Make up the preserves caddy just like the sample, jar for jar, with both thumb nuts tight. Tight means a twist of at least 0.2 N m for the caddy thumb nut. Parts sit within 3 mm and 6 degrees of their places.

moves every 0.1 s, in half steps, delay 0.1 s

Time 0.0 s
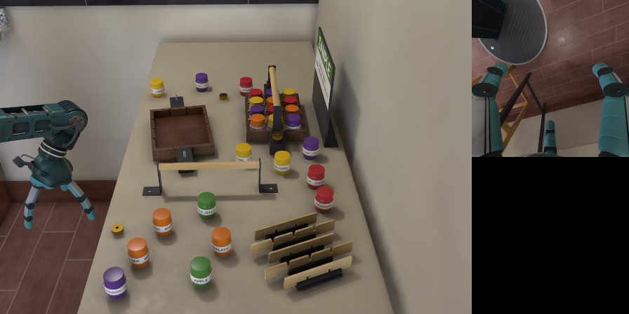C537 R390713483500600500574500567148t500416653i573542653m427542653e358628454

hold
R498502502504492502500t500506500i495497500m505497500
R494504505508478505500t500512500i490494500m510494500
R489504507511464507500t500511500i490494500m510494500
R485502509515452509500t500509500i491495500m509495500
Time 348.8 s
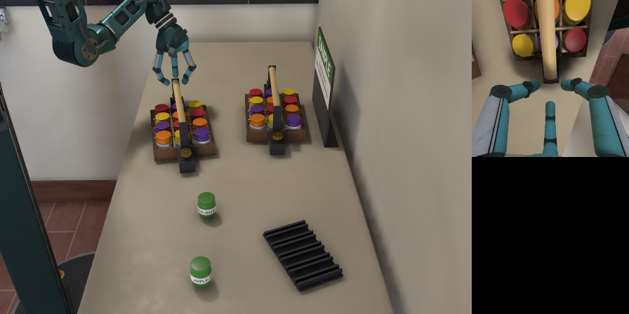C537 R453672582500600501407500537041t500471653i525514652m475515653e402627533

R515438517498454500500
R483466483500478500500
R450490446500512500500
R439500435500532500500
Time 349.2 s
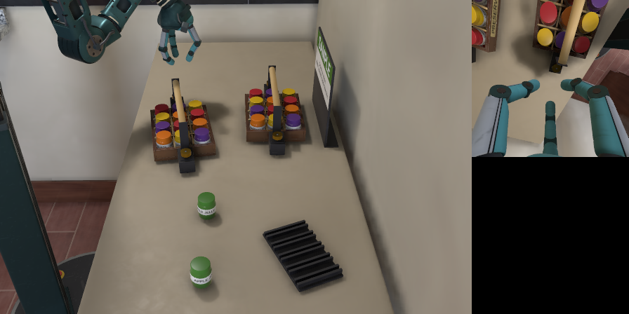C537 R454658584500600500401500513042t500471652i525514652m475515653e404627535

R447500443500538500500
R463500461500532500500
R480500478500520502500
R491502491500510502500
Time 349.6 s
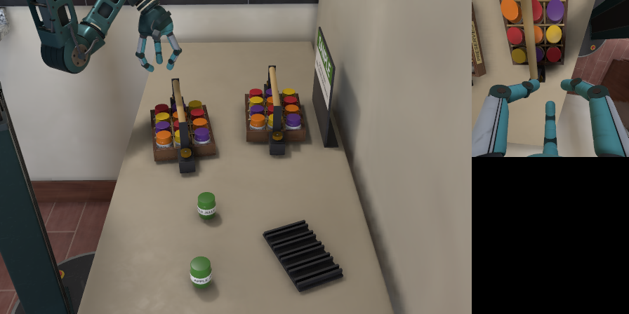C537 R443658572501600501406500535042t500471652i525514652m475515653e397628525

hold
hold
hold
hold
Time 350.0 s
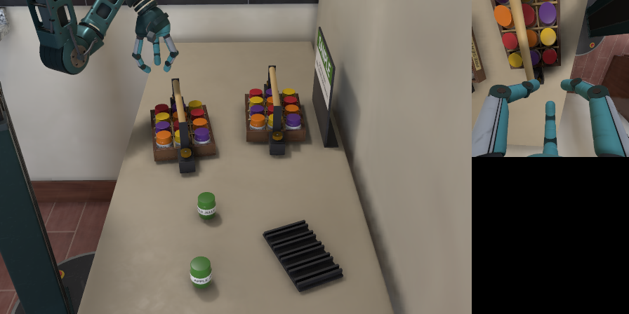C537 R442658571500600501408500539042t500471652i525514652m475515653e397628524

hold
hold
hold
hold
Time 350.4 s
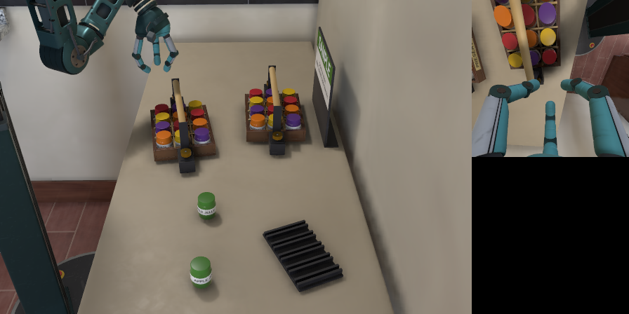C537 R442658571500600501408500539042t500471652i525514652m475515653e397628525

hold
hold
hold
hold
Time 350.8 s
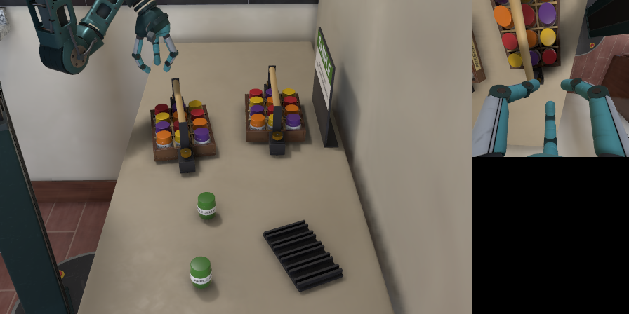C537 R442658571500600501408500539042t500471652i525514652m475515653e397628525

hold
hold
hold
hold
